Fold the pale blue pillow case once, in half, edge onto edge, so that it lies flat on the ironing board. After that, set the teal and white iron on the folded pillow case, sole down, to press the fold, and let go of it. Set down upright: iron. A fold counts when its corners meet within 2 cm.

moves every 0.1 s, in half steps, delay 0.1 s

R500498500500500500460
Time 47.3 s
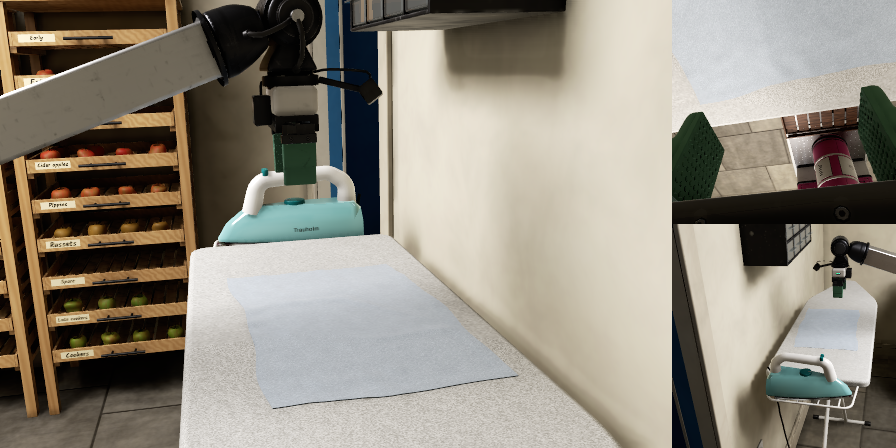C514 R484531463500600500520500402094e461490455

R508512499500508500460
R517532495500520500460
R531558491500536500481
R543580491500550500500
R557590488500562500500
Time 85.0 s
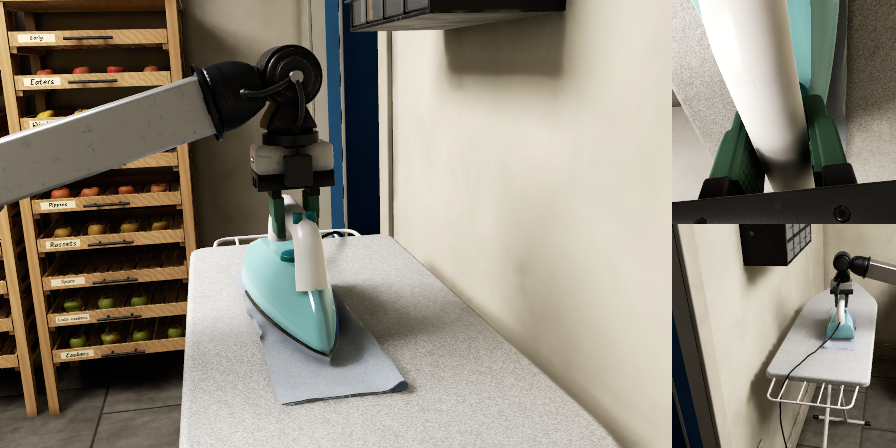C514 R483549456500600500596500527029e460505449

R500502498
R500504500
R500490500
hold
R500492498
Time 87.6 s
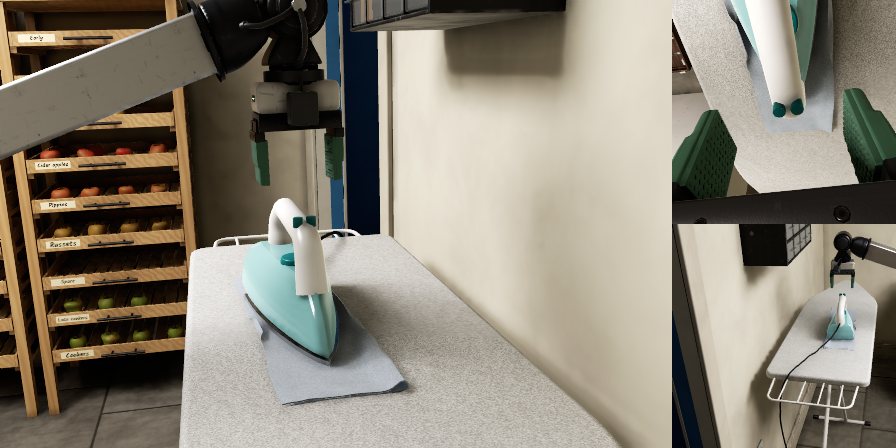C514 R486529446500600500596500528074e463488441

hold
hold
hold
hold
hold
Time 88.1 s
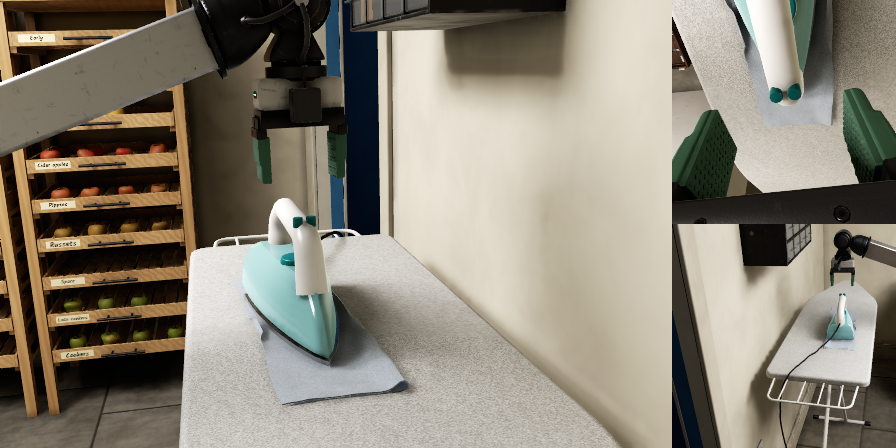C514 R487529444500600500596500528074e464487438

R500500500
hold
hold
R500498500
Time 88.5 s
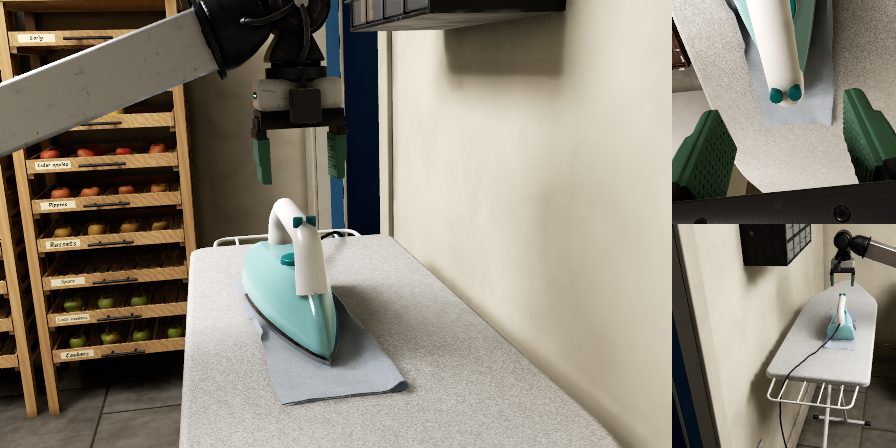C514 R487529444500600500596500528074e464488438

hold
hold
hold
hold
hold
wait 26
done
